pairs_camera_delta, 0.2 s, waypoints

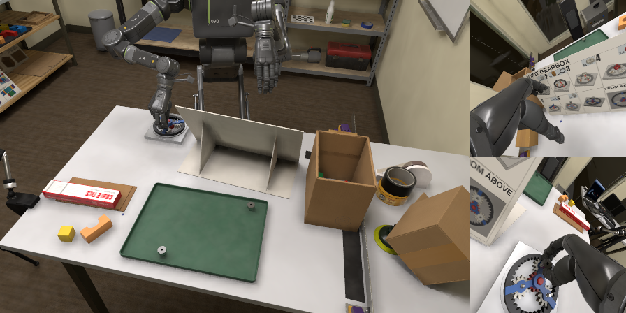R -279 -134 1337, -1 74 67, -31 64 -71, 14, tips 8 33 123, 25 60 124, 8 65 125, -10 43 56, -22 42 51. L 84 -256 1123, -2 74 68, -9 -67 73, 96, tips 15 12 123, 21 -106 124, 4 -106 125, -13 -107 122, -28 -104 102. Base. Camera 871, 2 -74 -67

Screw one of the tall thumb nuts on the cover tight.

R: position x=-1 y=-1 z=+0 rotation rx=-0.1 ry=+4.6 rz=+4.8 grip=-14 thumb thumb_x=+15 thumb_y=+30 thumb_z=-13 index index_x=-3 index_y=-14 index_z=-5 middle middle_x=-2 middle_y=-20 middle_z=-10 ring ring_x=+0 ring_y=+0 ring_z=+0 little little_x=+1 little_y=-1 little_z=+0 | L: position x=+0 y=+0 z=+0 rotation rx=+0.0 ry=+0.0 rz=+0.0 | base forward=+0 left=+0 turn_left=+0.0
